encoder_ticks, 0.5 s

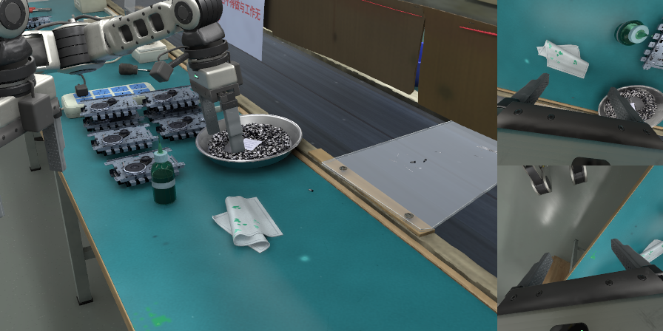R joints 108 0 -85 79 -73 98 -99, 396 74 947, 0 0 -100, 0 100 0, 110. L joints 77 59 -56 79 77 -101 58, 518 406 883, 17 -2 -98, -65 74 -13, 110. Torso joints 265. Camera 882 -460 1297, -31 84 -45, 94 34 -3
3275,2051,1076,2951,1216,3159,922,110,2922,2717,1410,2948,2924,904,2703,110,265

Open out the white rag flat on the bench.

3275,2051,1076,2951,1216,3159,921,110,2875,2645,1372,2911,2896,913,2711,70,265
